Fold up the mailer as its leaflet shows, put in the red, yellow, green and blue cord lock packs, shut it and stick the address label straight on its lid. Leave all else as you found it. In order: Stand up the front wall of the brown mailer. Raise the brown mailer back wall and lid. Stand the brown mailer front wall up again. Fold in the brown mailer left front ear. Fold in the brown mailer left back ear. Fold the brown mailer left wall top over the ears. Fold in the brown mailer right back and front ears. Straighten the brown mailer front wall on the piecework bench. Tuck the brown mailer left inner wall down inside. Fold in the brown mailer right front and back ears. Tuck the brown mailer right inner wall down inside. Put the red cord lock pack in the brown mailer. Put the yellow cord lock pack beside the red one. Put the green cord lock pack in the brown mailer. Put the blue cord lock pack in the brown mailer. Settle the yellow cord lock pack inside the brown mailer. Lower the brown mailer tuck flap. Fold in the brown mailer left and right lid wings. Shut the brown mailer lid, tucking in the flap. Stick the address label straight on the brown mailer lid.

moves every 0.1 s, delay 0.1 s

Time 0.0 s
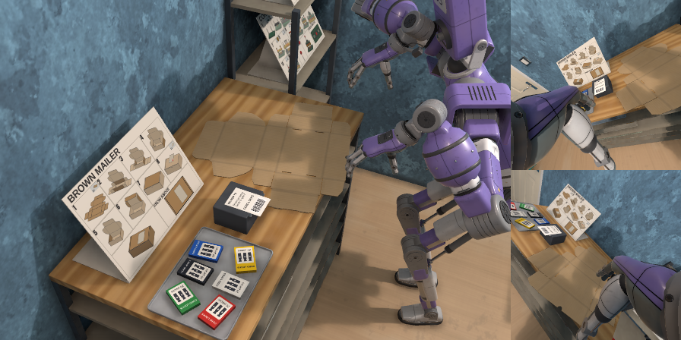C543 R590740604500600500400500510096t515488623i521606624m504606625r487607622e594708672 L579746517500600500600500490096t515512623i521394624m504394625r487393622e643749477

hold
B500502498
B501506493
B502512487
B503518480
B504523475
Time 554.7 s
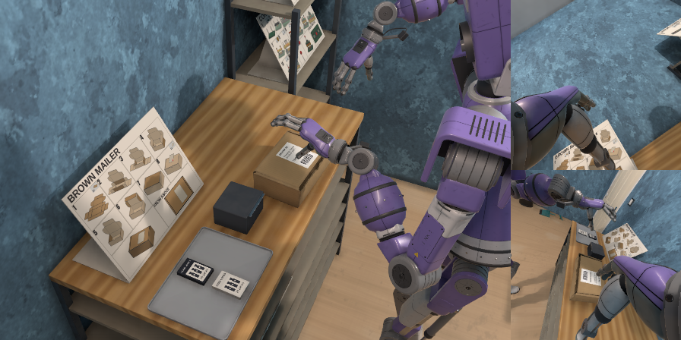C543 R579741607502600501421502439096t515487623i521607624m504607624r487608621e665669621 L526739540430557543548582469096t515512623i521395625m504394626r488393622e597766449

hold
hold
hold
hold
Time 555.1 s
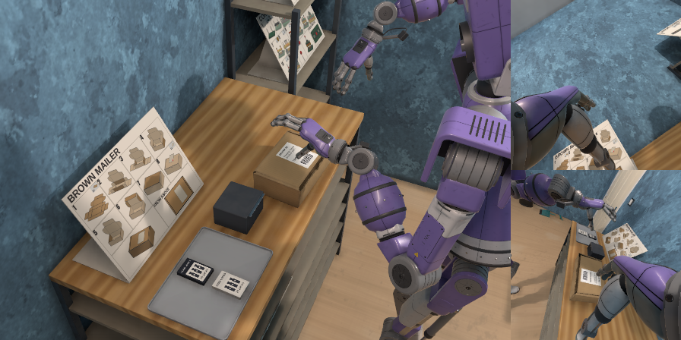C543 R579741607502600501421502439096t515487623i521607624m504607624r487608621e665669621 L526739540430557543548582469096t515512623i521395625m504394626r488393622e597766450

done
